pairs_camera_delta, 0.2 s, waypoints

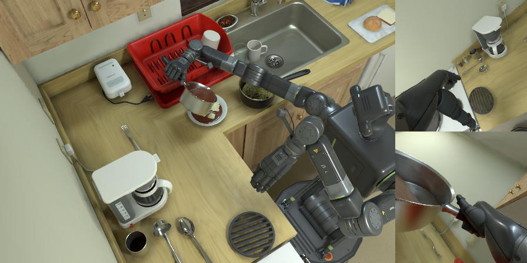R -123 -205 1674, -55 82 15, -16 6 -98, 0, tips 64 95 80, 22 30 65, 5 34 68, -11 35 64, -28 39 63. L 228 135 1208, 6 53 85, 86 -46 22, 96, tips 15 12 123, 21 -106 124, 4 -106 125, -13 -107 122, -28 -104 102. Camera 1485, -6 -52 -85

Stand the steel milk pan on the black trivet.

R: position x=+1 y=-1 z=-1 rotation rx=-0.7 ry=+1.4 rz=-0.8 thumb thumb_x=+0 thumb_y=+0 thumb_z=+0 index index_x=+0 index_y=+4 index_z=-1 middle middle_x=+0 middle_y=+3 middle_z=-5 ring ring_x=+0 ring_y=+1 ring_z=-3 little little_x=+0 little_y=+0 little_z=-1 | L: position x=+0 y=+0 z=+0
